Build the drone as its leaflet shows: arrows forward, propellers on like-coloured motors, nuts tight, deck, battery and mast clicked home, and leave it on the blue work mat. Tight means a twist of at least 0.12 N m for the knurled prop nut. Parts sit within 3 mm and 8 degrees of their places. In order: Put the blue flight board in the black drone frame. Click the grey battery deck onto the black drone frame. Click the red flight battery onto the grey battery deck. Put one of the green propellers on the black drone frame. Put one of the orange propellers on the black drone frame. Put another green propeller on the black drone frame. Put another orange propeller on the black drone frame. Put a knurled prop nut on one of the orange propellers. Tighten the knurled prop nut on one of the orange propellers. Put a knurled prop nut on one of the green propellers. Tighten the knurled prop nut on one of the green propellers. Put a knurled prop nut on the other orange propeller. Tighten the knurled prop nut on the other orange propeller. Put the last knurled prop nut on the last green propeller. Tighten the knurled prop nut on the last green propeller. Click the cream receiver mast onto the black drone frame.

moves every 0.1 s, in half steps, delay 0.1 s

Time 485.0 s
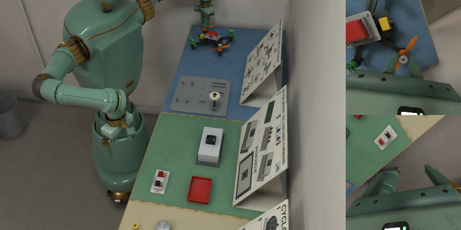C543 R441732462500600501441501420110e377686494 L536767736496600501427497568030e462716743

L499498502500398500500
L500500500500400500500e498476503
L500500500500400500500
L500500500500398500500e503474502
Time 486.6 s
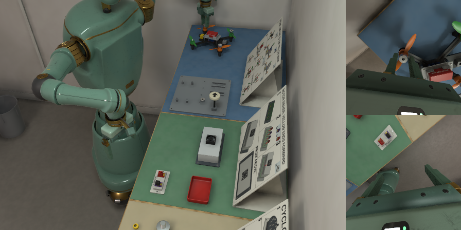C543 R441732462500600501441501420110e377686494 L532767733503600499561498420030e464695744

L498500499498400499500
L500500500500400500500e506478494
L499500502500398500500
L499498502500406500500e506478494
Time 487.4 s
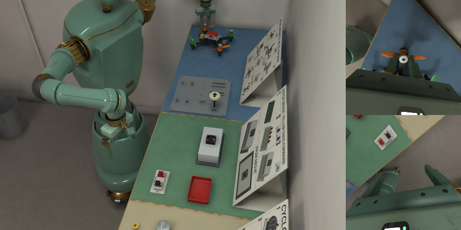C543 R441732462500600501441501420110e377686494 L534767732502600502598497520030e467686742

hold
L498498499500500500495
hold
L498498499500500500495
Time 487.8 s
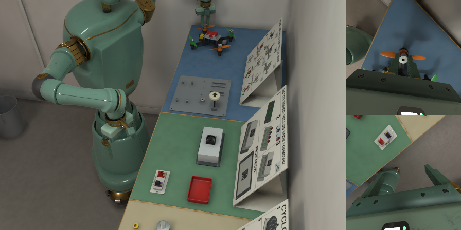C543 R441732462500600501441501419110e377686494 L534767732502600502598497520021e467686742

hold
L500500500500502500495
L500500500500516500500
L500500500500534500500
L500500500500562500504e494520506
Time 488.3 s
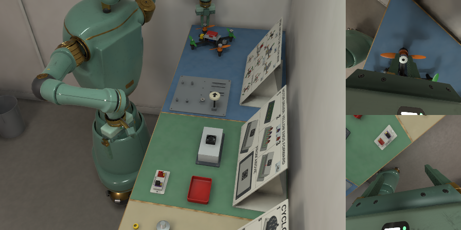C543 R440732462500600501441501420110e377686494 L534767732502600502600497508021e467686742

L500500500500588500500
L500500500500600500500
L500500500500602500500e491528506
L500500500500602500500
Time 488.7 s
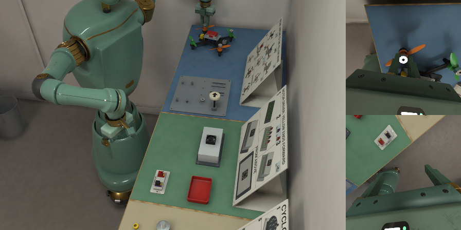C543 R441732462500600501441501420110e377686494 L532767733503600500581497441021e465692743

L500500500500602500500e492528505
L500498500500602500500
L500498500500600500500e493526503
L500498500500602500500
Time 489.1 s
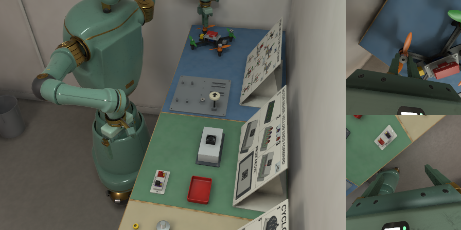C543 R441732462500600501441501420110e377686494 L532767734502600498518497402021e464697744

L499498502500602500500e496530502
L497498501500602500500
L497498501500600500500e494526501
L498498499500602500500
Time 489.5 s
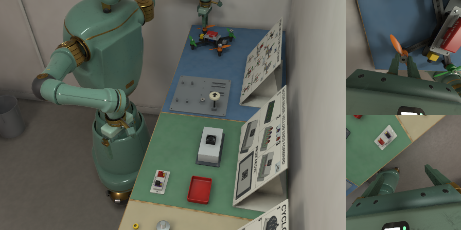C543 R441732462500600501441501420110e377686494 L532767736500600497444497417021e462703744

L500498500500600500500e503528499
L500498500500602500500
L500498500500602500500e501528498
L498498499500602500500
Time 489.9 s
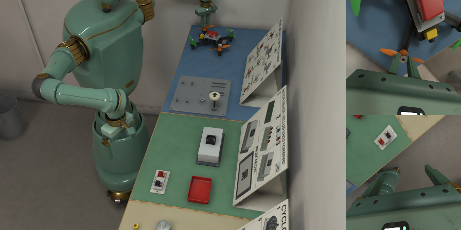C543 R441732462500600501441501420110e377686494 L534767737498600498402497478021e462709744

L498498499500602500500e499526497
L500498500500600500500
L500498500500600500500e499528497
L500498500500602500500
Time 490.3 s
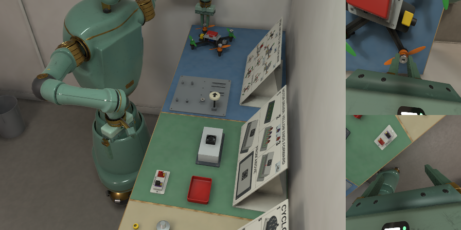C543 R441732462500600501441501419110e377686494 L535767737496600500415497552021e462715744

L498498499500602500500e502532494
L498498499500602500500
L500498500498602499500e500532493
L500498500498602499500
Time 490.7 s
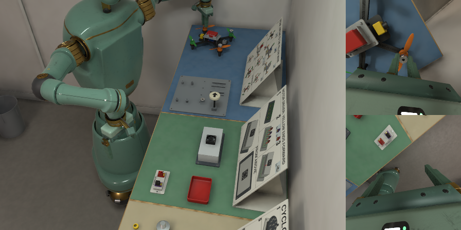C543 R441732462500600501441501420110e377686494 L536767735497600503466497594021e462719743

L500498500500600500500e508530491
L498498499500600500500
L500498500500596500500e504528490
L500498500500560500500
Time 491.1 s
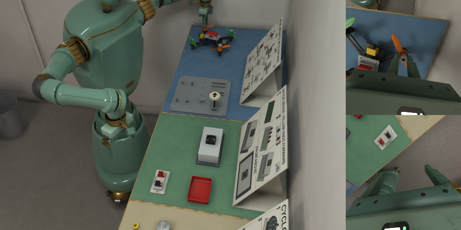C543 R441732462500600501441501419110e377686494 L536767734500600504539497592021e463726741

hold
L498498499500502500500
hold
L500498500500500500515
